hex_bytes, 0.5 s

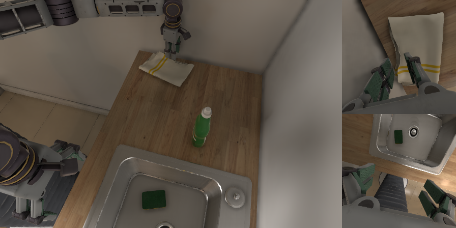R -234 452 81, 0 100 0, -25 0 -97, 112. L 18 650 702, 2 100 3, -35 3 -94, 37. Camera 1625, 1 87 49, 100 -2 0

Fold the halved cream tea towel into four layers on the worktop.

80080080080080080000086E7F88B47F68008CDB15
